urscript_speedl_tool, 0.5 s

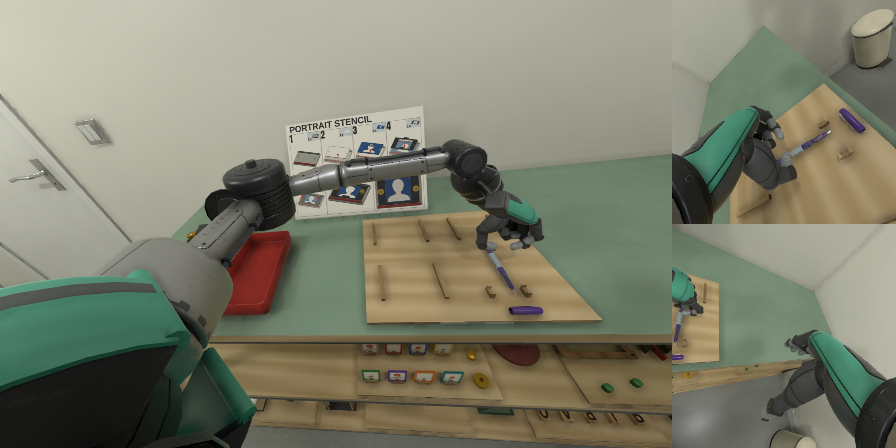R 433 165 110, 0 100 0, 65 0 76, 96, tips 15 -12 123, 21 106 124, 4 106 125, -13 107 122, -28 104 102. L 285 352 333, 0 100 0, -99 0 11, 12, tips 17 -28 106, 18 -66 108, 6 -44 75, -10 -40 66, -21 -39 60. Base. Head 41 26. Camera 407, -9 58 81, 99 15 0

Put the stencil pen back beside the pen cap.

speedl(in_tool([0.000, 0.000, 0.000, 0.00, 0.00, 0.00]), a=5) # right
rq_move(0) # right
set_thumb([0.000, 0.000, 0.000]) # right
set_index([0.000, 0.000, 0.000]) # right
set_middle([0.000, 0.000, 0.000]) # right
set_ring([0.000, 0.000, 0.000]) # right
set_little([0.000, 0.000, 0.000]) # right
speedl(in_tool([-0.002, -0.001, 0.027, 0.00, 0.00, 0.02]), a=5) # left
rq_move(224) # left
set_thumb([0.000, 0.000, 0.000]) # left
set_index([0.000, 0.000, 0.000]) # left
set_middle([0.000, 0.000, 0.000]) # left
set_ring([0.000, 0.000, 0.000]) # left
set_little([0.000, 0.000, 0.000]) # left
set_base([0.000, 0.000, 0.000])
set_head([0.00, 0.00])
